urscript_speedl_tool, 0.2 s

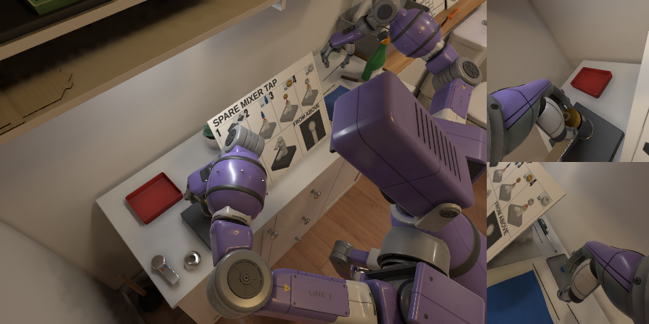R 315 666 890, 0 100 0, -98 0 20, 38, tips 15 20 124, 24 73 126, 7 74 125, -10 40 66. L -110 705 389, 0 100 1, 96 -1 29, 36, tips 14 -20 124, 24 -71 125, 6 -72 125, -10 -43 56. Camera 825, -1 82 57, 100 2 0

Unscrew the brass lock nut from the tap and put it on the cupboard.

speedl(in_tool([0.000, 0.000, 0.000, 0.00, 0.00, 0.00]), a=5) # right
rq_move(153) # right
set_thumb([0.000, 0.000, 0.000]) # right
set_index([0.000, 0.000, 0.000]) # right
set_middle([0.000, 0.000, 0.000]) # right
set_ring([0.000, 0.000, 0.000]) # right
speedl(in_tool([-0.001, -0.001, -0.002, 0.00, 0.00, -0.39]), a=5) # left
rq_move(200) # left
set_thumb([0.002, -0.011, -0.003]) # left
set_index([0.000, 0.005, 0.000]) # left
set_middle([0.000, 0.007, -0.003]) # left
set_ring([0.000, 0.000, 0.000]) # left
